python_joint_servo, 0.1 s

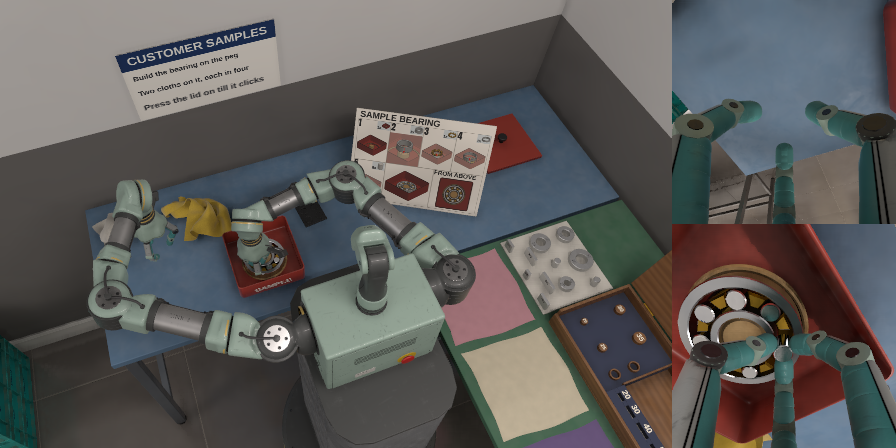R joints 93 -16 -101 79 -114 95 136, 397 190 55, 1 0 -100, -35 94 -1, 14, tips 0 -16 145, 12 7 145, -12 7 145. L joints 110 64 -105 91 -119 114 -94, 485 438 165, 0 0 -100, 12 -99 0, 45, tips 0 30 147, 27 -15 146, -26 -15 147. Torso joints 305. Base. Camera -448 269 1560, 50 -19 -84, -35 -94 1
right.servo_j([1.624, -0.281, -1.755, 1.383, -1.994, 1.661, 2.365])
right.gripper.move(0.014)
right.move_thumb(0.000, -0.016, 0.145)
right.move_index(0.012, 0.007, 0.145)
right.move_middle(-0.012, 0.007, 0.145)
left.servo_j([1.917, 1.114, -1.828, 1.595, -2.081, 1.986, -1.640])
left.gripper.move(0.045)
left.move_thumb(0.000, 0.030, 0.147)
left.move_index(0.027, -0.015, 0.146)
left.move_middle(-0.026, -0.015, 0.147)
torso.move(0.305)
base.move(0.000, 0.000, 0.000)

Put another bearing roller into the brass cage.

right.servo_j([1.615, -0.282, -1.761, 1.380, -1.999, 1.655, 2.367])
right.gripper.move(0.000)
right.move_thumb(0.000, -0.010, 0.143)
right.move_index(0.006, 0.004, 0.142)
right.move_middle(-0.006, 0.004, 0.142)
left.gripper.move(0.044)
left.move_index(0.026, -0.015, 0.147)
left.move_middle(-0.027, -0.015, 0.147)
